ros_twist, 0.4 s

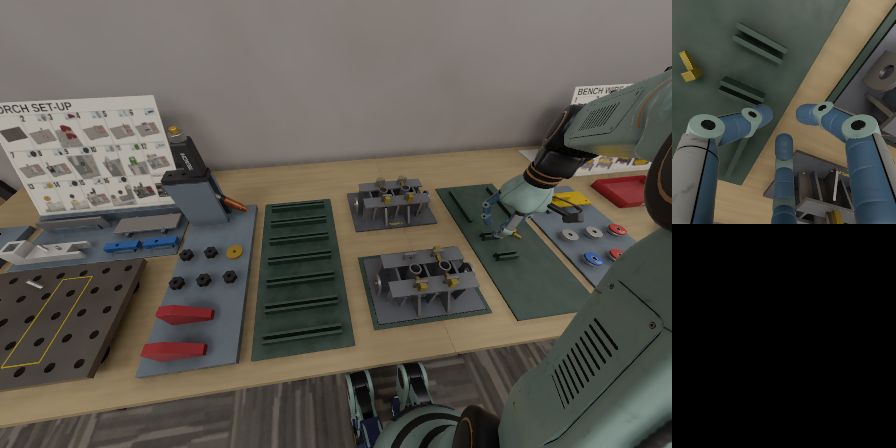R 362 -258 94, 0 1 -100, 6 100 1, 25, tips 0 -21 147, 18 11 146, -17 10 146. Base. Camera 60 199 536, 64 -9 -77, -14 -99 0

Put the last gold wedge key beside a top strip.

twist: {linear: {x: 0.059, y: -0.194, z: -0.077}, angular: {x: 0.00, y: 0.01, z: 0.52}}
gripper: {position: 0.026}
thumb: {thumb_x: 0.000, thumb_y: 0.000, thumb_z: 0.000}
index: {index_x: 0.000, index_y: 0.000, index_z: 0.000}
middle: {middle_x: 0.000, middle_y: 0.000, middle_z: 0.000}
cmd_vel: {linear: {x: 0.000, y: 0.000}, angular: {z: 0.000}}
